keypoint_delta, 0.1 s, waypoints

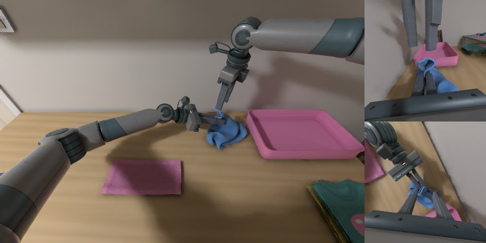R 160 376 525, -7 99 11, 58 -5 81, 49. L 172 474 529, 95 27 16, 17 0 -99, 6. Base. Head 0 42. Camera 1312, 0 67 74, 100 0 0

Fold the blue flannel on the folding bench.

R500496505513501485493502497 L500500500499499504501499495 B501500500 E500497
